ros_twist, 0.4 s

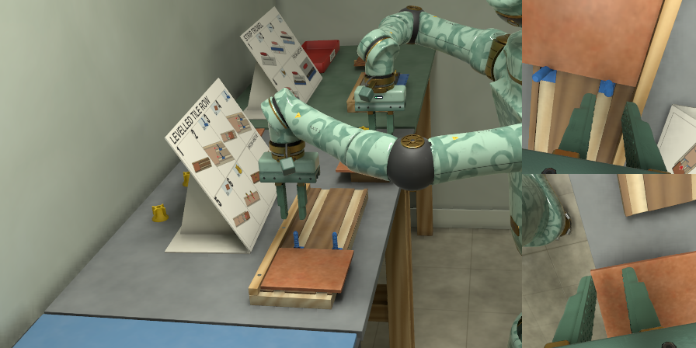R 399 -230 136, 0 0 -100, 97 -26 0, 26. L 618 76 113, 0 0 -100, 97 -26 0, 26. Base. Camera 614 1533 799, 4 -92 -38, -99 0 -10

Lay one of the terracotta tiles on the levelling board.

right_twist: {linear: {x: 0.000, y: 0.000, z: 0.000}, angular: {x: 0.00, y: 0.00, z: 0.00}}
right_gripper: {position: 0.026}
left_twist: {linear: {x: 0.000, y: 0.000, z: 0.000}, angular: {x: 0.00, y: 0.00, z: 0.00}}
left_gripper: {position: 0.026}
cmd_vel: {linear: {x: -0.009, y: -0.015}, angular: {z: 0.009}}
